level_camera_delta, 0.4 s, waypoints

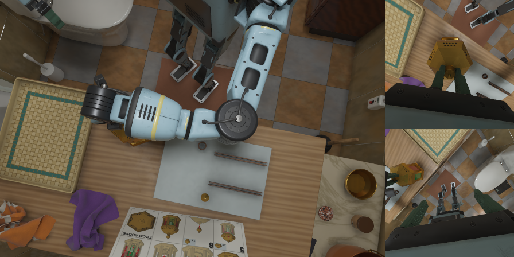R -360 599 360, 0 100 0, -73 0 68, 110. L -212 808 126, 0 100 0, 99 0 11, 23. Base. Camera 1028, 0 99 12, 100 0 0

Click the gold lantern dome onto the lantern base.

R500500500 L500503500500500500494 B500500500
